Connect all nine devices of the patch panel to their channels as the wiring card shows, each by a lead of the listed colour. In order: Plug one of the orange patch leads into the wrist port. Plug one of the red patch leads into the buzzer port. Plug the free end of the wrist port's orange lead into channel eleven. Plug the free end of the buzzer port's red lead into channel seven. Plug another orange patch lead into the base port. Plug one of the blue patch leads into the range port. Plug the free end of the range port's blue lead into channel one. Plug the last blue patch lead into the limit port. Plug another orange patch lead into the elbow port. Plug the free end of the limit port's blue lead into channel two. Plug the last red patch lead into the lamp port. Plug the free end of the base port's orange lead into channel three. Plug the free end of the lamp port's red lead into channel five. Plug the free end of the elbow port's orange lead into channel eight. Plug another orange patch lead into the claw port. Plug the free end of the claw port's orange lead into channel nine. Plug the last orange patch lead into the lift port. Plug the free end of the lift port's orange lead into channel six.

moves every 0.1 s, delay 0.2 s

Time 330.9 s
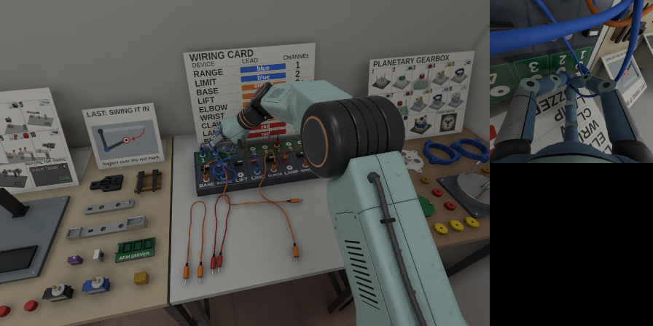C546 R476635399436576513427434518008t500483646i508504642m491505643e534553313

R497509501t500501501
R497507501t500502500
R498504501
R499501501
R499501500
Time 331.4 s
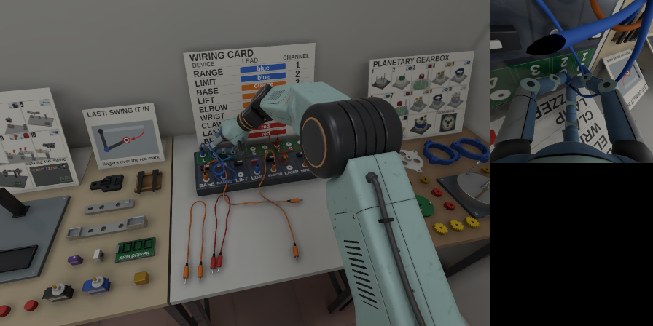C546 R476636399436576513427435518008t500482647i508503642m491504642e534553313

R499501500
hold
hold
Rt500497499i513510506m489508505
Ri515511506m487510505
Rt500497499i516513507m486511506
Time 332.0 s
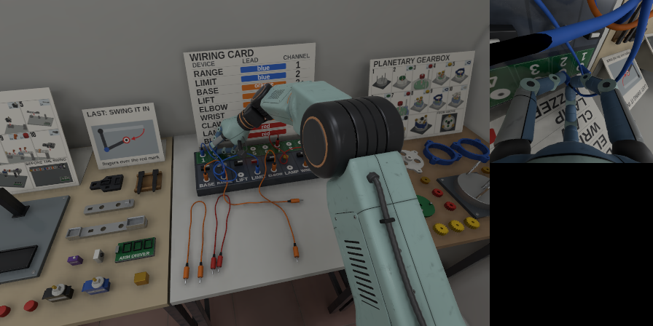C546 R476635399436576513426435518009t500481647i508502642m491504642e534553313

Ri512509504m494505502
R501497500i507505502m500499500
R503491500t500501500m503497498
R506485498i501500500m503498499
R510479495499501500500i499499499
